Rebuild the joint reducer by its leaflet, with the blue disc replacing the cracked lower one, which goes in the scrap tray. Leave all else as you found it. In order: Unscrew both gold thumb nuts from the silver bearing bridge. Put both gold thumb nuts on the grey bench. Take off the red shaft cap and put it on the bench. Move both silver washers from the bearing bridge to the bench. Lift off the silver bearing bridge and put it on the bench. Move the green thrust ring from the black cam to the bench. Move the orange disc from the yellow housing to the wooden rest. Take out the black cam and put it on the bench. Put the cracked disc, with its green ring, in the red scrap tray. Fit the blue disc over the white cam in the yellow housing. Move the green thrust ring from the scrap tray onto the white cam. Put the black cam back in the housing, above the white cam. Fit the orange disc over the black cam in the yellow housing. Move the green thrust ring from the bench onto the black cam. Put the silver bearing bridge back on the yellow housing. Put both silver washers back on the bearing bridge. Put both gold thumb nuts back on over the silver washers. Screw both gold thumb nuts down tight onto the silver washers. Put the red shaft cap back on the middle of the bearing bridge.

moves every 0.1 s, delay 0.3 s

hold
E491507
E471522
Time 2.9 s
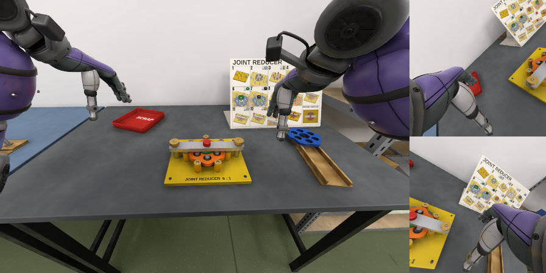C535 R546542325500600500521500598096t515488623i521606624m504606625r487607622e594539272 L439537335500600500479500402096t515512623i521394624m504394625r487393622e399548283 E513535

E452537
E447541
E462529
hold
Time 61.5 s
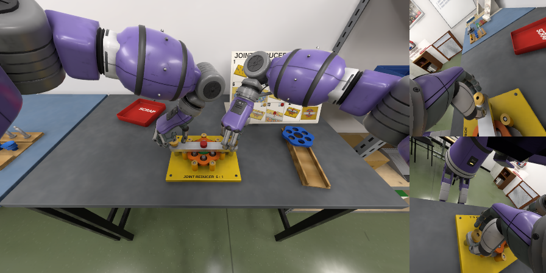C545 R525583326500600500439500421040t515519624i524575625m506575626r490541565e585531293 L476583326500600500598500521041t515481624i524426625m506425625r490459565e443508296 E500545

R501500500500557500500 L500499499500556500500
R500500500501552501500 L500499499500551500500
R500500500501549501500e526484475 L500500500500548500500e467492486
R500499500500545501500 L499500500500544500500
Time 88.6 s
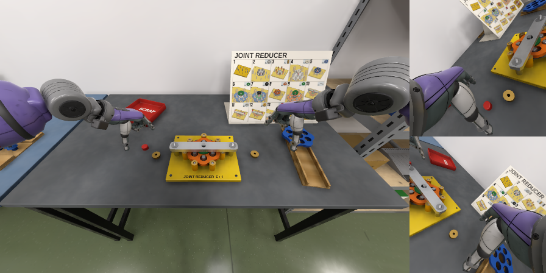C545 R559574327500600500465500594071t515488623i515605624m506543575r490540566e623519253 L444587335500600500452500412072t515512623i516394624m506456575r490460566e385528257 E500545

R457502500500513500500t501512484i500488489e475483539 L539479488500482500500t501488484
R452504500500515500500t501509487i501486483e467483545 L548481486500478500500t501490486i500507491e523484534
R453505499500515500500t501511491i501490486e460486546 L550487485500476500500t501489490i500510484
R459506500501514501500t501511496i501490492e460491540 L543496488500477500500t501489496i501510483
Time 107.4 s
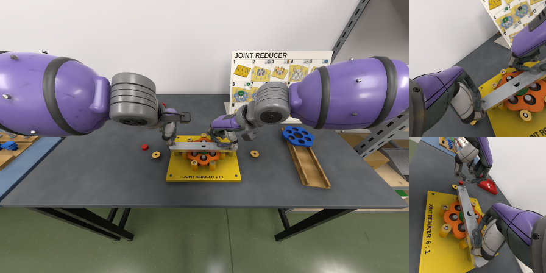C545 R515588327501600500423500564009t517530607i518563608m506544566r490542559e599516283 L476579325500600500501500400009t517470606i518436608m506456568r490458560e404520280 E500545

R499484501
R499481500
R500483499
R501490499
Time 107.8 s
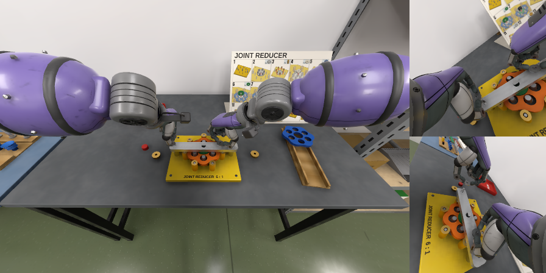C545 R515585327501600500423500564009t518530607i518563608m507545564r490543557e599514283 L476579325500600500501500400009t517470606i518436608m506456568r490458560e404520280 E500545

hold
hold
hold
hold
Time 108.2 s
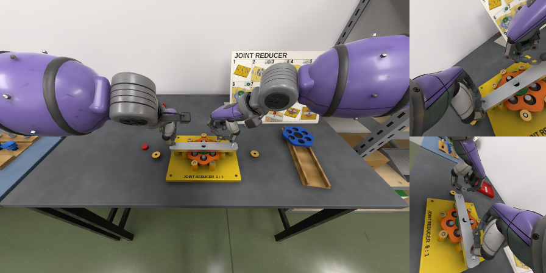C545 R515579327500600500423500564009t518530607i518563608m507545564r490543557e600512281 L476579325500600500501500400009t517470606i518436608m506456568r490458560e404520280 E500545

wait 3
R504499500500502500500 L497500505
R510499501500505500500 L493500511
R519500502500510501500e511497489 L488501519
R526500502500514500500 L483504527
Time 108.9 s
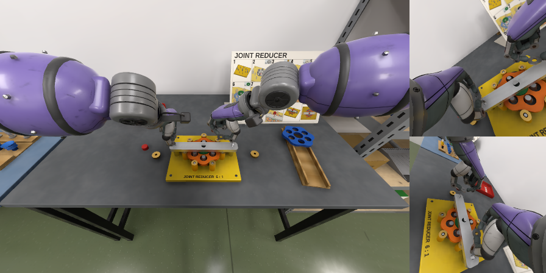C545 R516579327500600500424500565009t518530607i518563608m507545564r490543557e600512281 L475579327500600500501500400009t517470606i518436608m506456568r490458560e403520280 E500545

R533500502500518500500 L478511534500501499500
R537501502500520500500 L475519536e496508497
R539503502500521500500 L477527533500500500500e500511501
R539505502500521500500 L481531527t501497499i501504498m500500499e502514503
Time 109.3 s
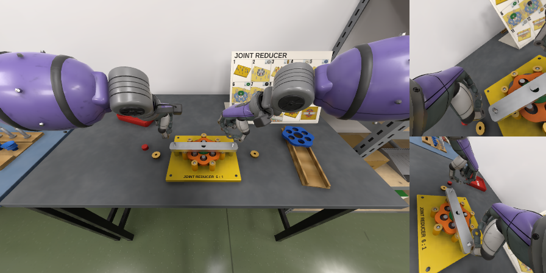C545 R526579328500600500438500578009t518530607i518563608m507545564r490543557e606512275 L469581337500600500501500400009t517470606i518436608m506456568r490458560e401523278 E500545

R539511502500521500500 L487534519r500500499
R539516502500522499500m500500499r500500499 L492532513t501496499m500499498r500499498
R538523501499522499500 L497528506t500495499i501505498m500500497
R536527501500522500500 L501523502t500496499i501504498m500500497r500499498
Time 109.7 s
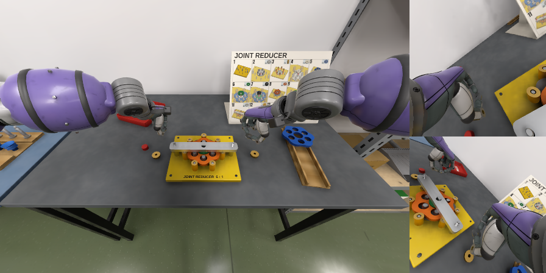C545 R543581330499600500465499594009t518530607i518563608m507545564r490543557e614516267 L460594349500600499501499400009t518470606i518436607m506456567r490458560e402528279 E500545

R529529501500517500500m500500499e504512495 L502516501i500503499m500500499
R520530502500511499500 L501510500
R511528502500505499500 L500505500m500500501r500501501
R505525501 L500503500
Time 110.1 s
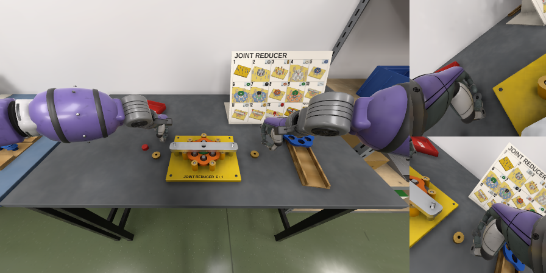C545 R558592330499600500494500600009t518530607i518563608m507545563r490543556e618522262 L460603351500600499501499400009t518470607i518436607m506456564r490457557e403533280 E500545

R501519500 Lt499498499i500502499m500500502
R500512501 Lr500500502
R500506501 Lm500500502
R500503500 Lt500498499
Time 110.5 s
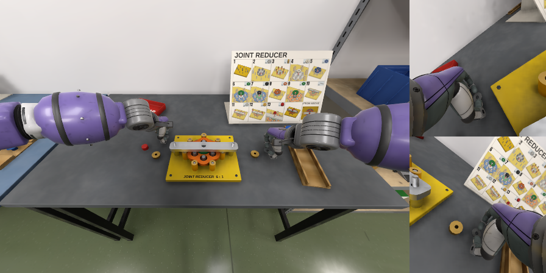C545 R561602331500600500499500600009t518530607i518563608m507545563r490543556e618526264 L460605351500600500501500400009t518470607i518436607m506456565r490458558e403534280 E500545

R500501500
hold
hold
Rt500502499i501497499 L500500500t500499500i500501500
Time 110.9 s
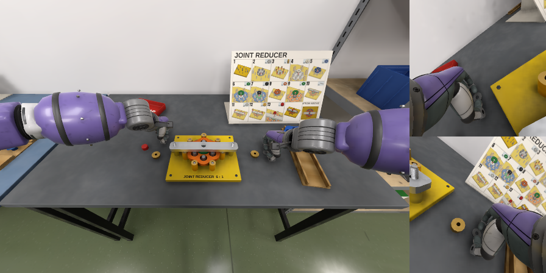C545 R561604331500600500499500600009t518530607i518563608m507545563r490543556e617527264 L460605350500600500501500400009t518470607i518436607m506456567r490458560e403534280 E500545

Rt500499500i500499500 Lt500500501i500501500
Ri500501500 Lt500501500i500499500
Rt500498500i500502500 Lt500502500i500498500
Rt500497500i500504500m500500501 Lt500503500i500497500
Rt499492501i499508499m500499505r500498505 Lt500504500i500496500
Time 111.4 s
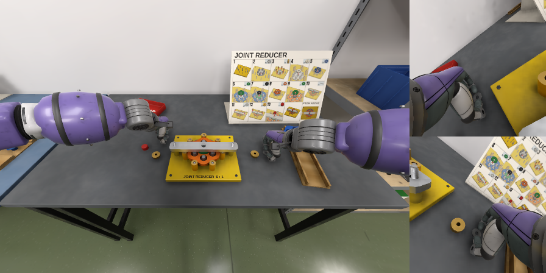C545 R561604331500600500499500600010t518529607i518563608m507545563r490543556e617527264 L460605350500600500501500400009t517470607i518436608m506456567r490458560e403534280 E500545

Rt499494500m500498507r500497506 Lt499506500i499493500m500500503r500501502
Rm500498508r500498507 Li499493500m500501505r500501504
Rm499500506r500500505 Li499494500m500500505r500501505
Rm499501504r500500504 Lm500500504
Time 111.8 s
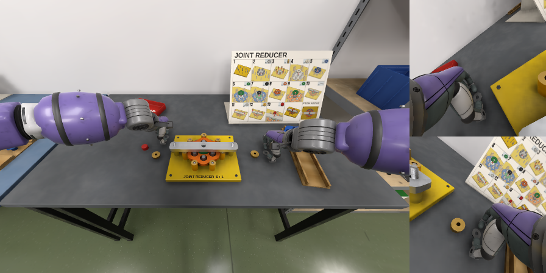C545 R561604331500600500499500600019t517523607i517570608m507544567r490541560e617527264 L460605350500600500501500400016t517474607i518431607m506456568r490458560e403534280 E500545

hold
Lr500500501
Rm500500501 Li499500501
R500500501 Li499501501
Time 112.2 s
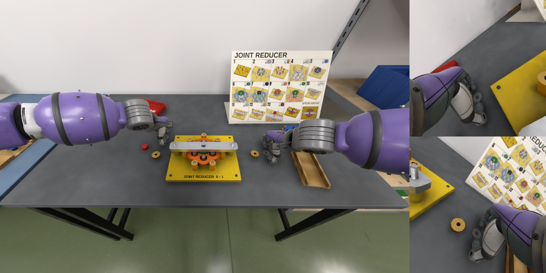C545 R561604331500600500499500600021t517522607i517572607m506544573r490540566e617527264 L460605350500600500501500400022t516478607i517426607m506456574r490459565e403534280 E500545

R500499501 L500500500
R500498500 L500499500
R500496500 L500497500i500501501
R501494500 L500494500i500502500e500494500
R500488500 L500488499e500491500
R499480499 L500479499e497489498
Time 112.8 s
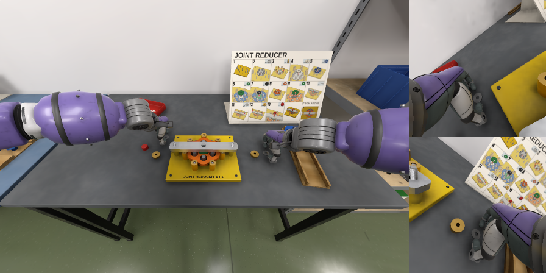C545 R561604331500600500499500600021t517522607i517572607m506544574r490540566e618526264 L460604350500600500501500400021t516478607i516427608m506456574r490459566e403534280 E500545

R499477499e503490495 L500476500e496489497
R500478500e502490495 L500478500e498489498
R500485501e501492497 L500486501
R500494500500500500500 L500495501
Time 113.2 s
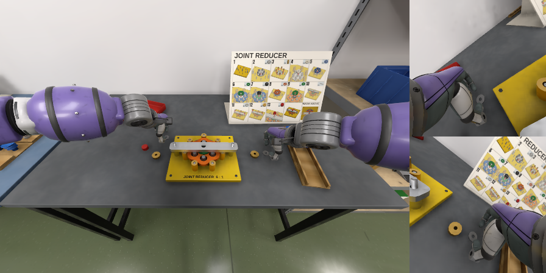C545 R561596331500600500499500600021t517522607i517572607m506544574r490540566e618523262 L460596350500600500501500400020t516478607i517428608m506456574r490459566e402529279 E500545

hold
hold
L500500500
hold
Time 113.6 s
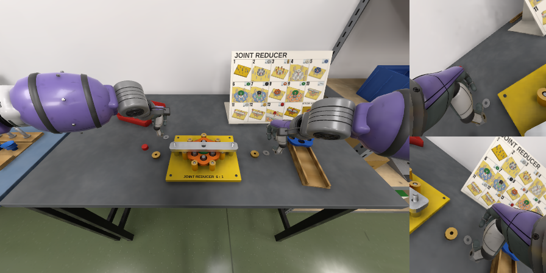C545 R561592331500600500499500600021t517522607i517572607m506544574r490540566e619522261 L460593350500600500501500400020t516478607i517428608m506456574r490459566e402528279 E500545

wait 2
Rt500500501i500501503m500500501
Rt501495509i500508511m500501512
Rt502483516i501521517m499511533
Rt499472515i504527513m499541546
Rt500472508i505523505m501555537
Rt498482501i506512500m502547518
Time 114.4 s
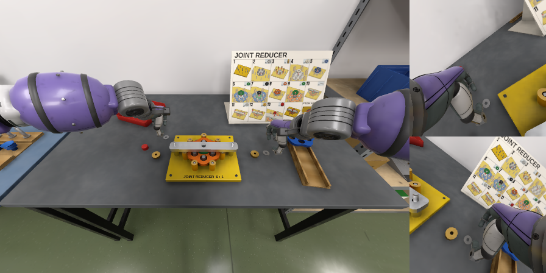C545 R561592331500600500499500600032t518516616i517582619m506544588r490540566e619522261 L460593350500600500501500400020t516478607i517428608m506456574r490459566e402528279 E500545

Rt498492499i504505499m501528503
Ri502502500
hold
Rt500501500i500496501m500499499
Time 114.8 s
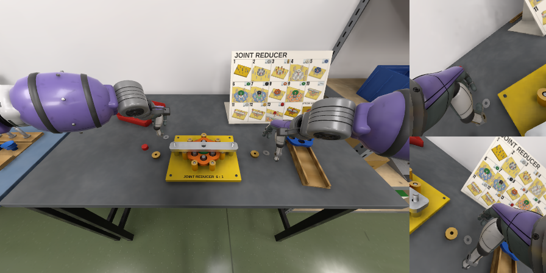C545 R561592331500600500499500600096t516488623i523605624m506601626r490540566e619522261 L460593350500600500501500400020t516478607i517428608m506456574r490459566e402528279 E500545

R498497500t500507501i500488501m500492500 L498496499
R495493500t500512501i500485501m500488500 L496492498
R487486500t500515501i500488500m500487500 L490485494
R479480499t500513500i500488500m500488500 L483478490
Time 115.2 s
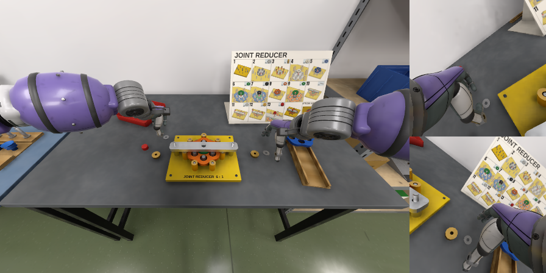C545 R560591331500600500499500600092t515492624i524597625m506601625r490540566e618521261 L459592350500600500501500400020t516478607i517428608m506456574r490459566e402527279 E500545

R468475498t500513500i500489500m500488500 L476474486
R458474496t500507500i500495500m500494500e479480525 L472474483
R453477496t500506500i500497500m500495500e473478529 L473477483
R452484497t500502500m500499500 L476480484
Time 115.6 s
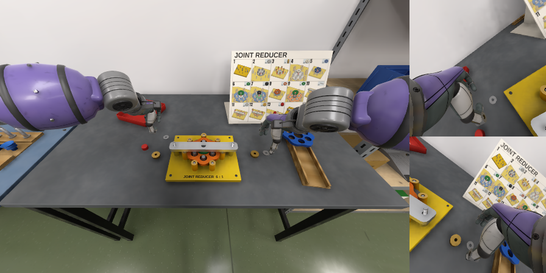C545 R552584330500600500499500600063t515507624i524584625m506587625r490540566e615518266 L453584346500600500501500400020t516478607i517428608m506456574r490459566e396525272 E500545

R451492497t500511499i500494499m500495499r500500499 L482486488
R449496496t499500500i500499500m500499500r500500501e460490532 L488491493500500501500
R447499496t500499500m500498500r500500501e455490531 L495496497
R444499497r500500501e449493530
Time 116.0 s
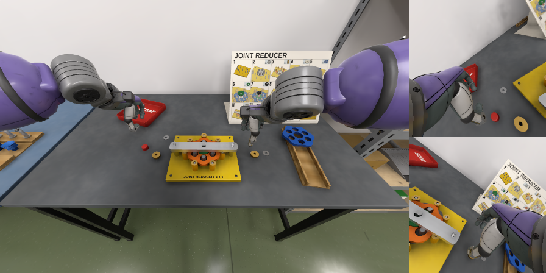C545 R529576328500600500499500600048t515516624i524578625m506581625r490540565e602511279 L442575339500600500501500400020t516478607i517428608m506456574r490459566e388523262 E500545

R452500497t500499500e455497523 L500500500
R462502497e464498516
R475502498e477501510
R485502499e486502506
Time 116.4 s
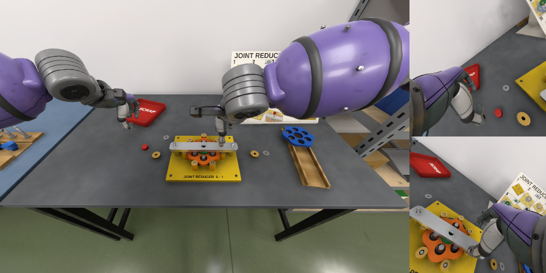C545 R509576327500600500499500600052t515513624i524580625m506580625r490540567e582507291 L441574339500600500501500400020t516478607i517428608m506456574r490459566e388522261 E500545

R493501500
hold
hold
hold
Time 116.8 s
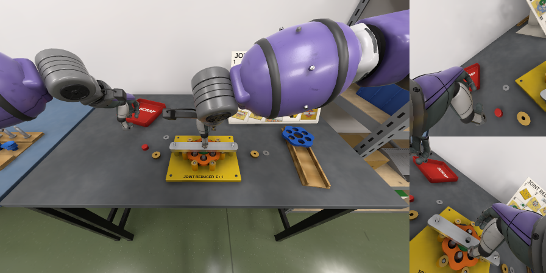C545 R501577326500600500499500600052t515513624i524580625m506580625r490540567e574508294 L441574339500600500501500400020t516478607i517428608m506456574r490459566e388522261 E500545

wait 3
R499505499
R499510498
R499516498500501500500
R500519499
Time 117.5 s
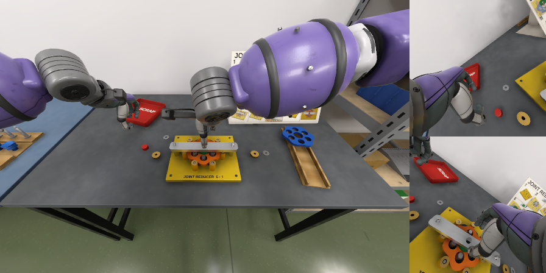C545 R501577326500600500499500600052t515513624i524580625m506580625r490540567e574508294 L441574339500600500501500400020t516478607i517428608m506456574r490459566e388522261 E500545

R500517500
R500513500
R500508500
R500504500
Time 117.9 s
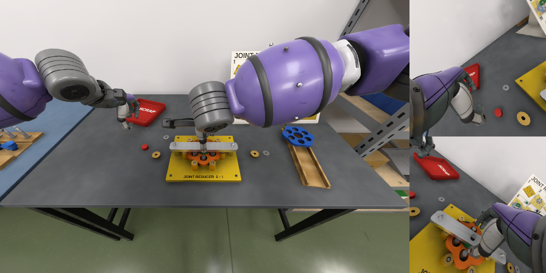C545 R501584325500600500500500600052t515513624i524580625m506580625r490540567e573513296 L441574339500600500501500400020t516478607i517428608m506456574r490459566e388522261 E500545

hold
hold
Rt500503500i500497500m500498500
Rt500505500i500495500m500495500
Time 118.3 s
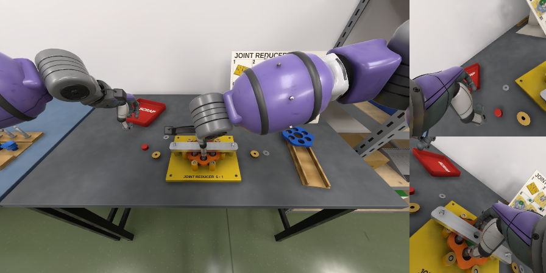C545 R501587326500600500500500600052t515513624i524580625m506580625r490540567e573514296 L441574339500600500501500400020t516478607i517428608m506456574r490459566e388522261 E500545

Rt500505500i500495500
Rt500504500i500495500m501495500
Rt500504500i500495500m501496500
Rt500504500i500495500m500496500
Rt500504500i500495500m500495500
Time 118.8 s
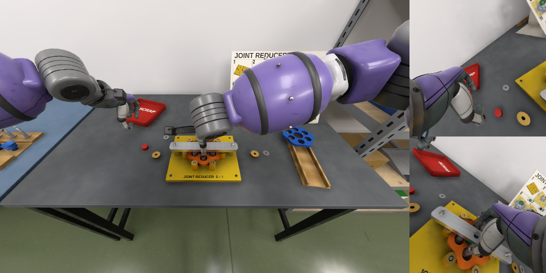C545 R501587326500600500500500600042t515518624i524575625m506575625r490540567e573514296 L441574339500600500501500400020t516478607i517428608m506456574r490459566e388522261 E500545

Rt500504500i500495500m500495500
Rt500504500i500495500m500496500
Rt499500500i500499500m499500500
Rt501511497i499494498m500495498r500500498
